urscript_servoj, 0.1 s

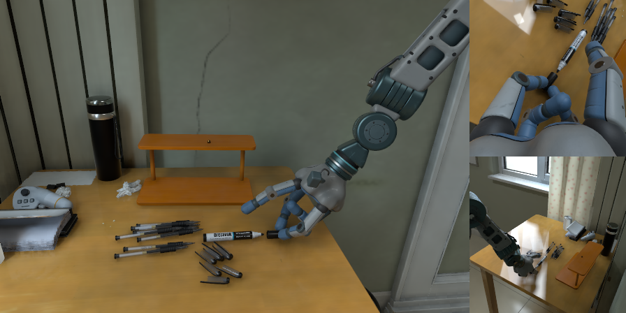R joints 15 -34 25 135 -15 -12 65, 583 173 23, 41 41 -81, 71 -71 0, 7, tips 0 -13 157, 93 0 158, 0 13 157, 24 0 99. Torso joints 505. Camera 316 686 422, 57 -72 -39, -78 -63 3
servoj([0.2560, -0.5853, 0.4370, 2.3488, -0.2631, -0.2072, 1.1341])
rq_move(244)
set_thumb([0.000, -0.013, 0.157])
set_index([0.093, 0.000, 0.158])
set_middle([0.000, 0.013, 0.157])
set_ring([0.024, 0.000, 0.099])
set_torso([0.505])

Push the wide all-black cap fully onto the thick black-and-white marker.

servoj([0.2668, -0.5806, 0.4686, 2.2938, -0.2931, -0.1696, 1.0866])
rq_move(255)
set_thumb([0.000, -0.008, 0.154])
set_middle([0.000, 0.007, 0.154])
